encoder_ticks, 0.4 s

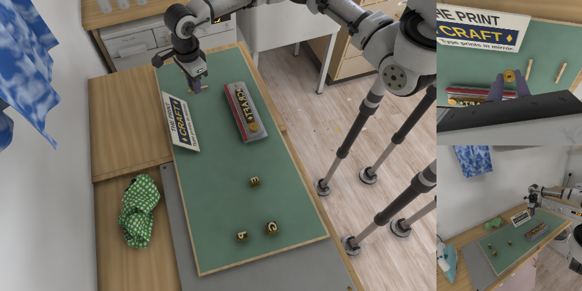R joints 76 98 -87 93 -82 93 -1, 715 -259 964, 0 0 -100, 33 -94 0, 25. Torso joints 632. Base. Camera 760 387 1624, -7 -53 -84, -96 26 -8
2909,3164,1061,3111,1115,3103,2037,25,632,0,0,2048

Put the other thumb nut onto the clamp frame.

2946,3157,1085,3153,1117,3121,1833,20,629,0,0,2048
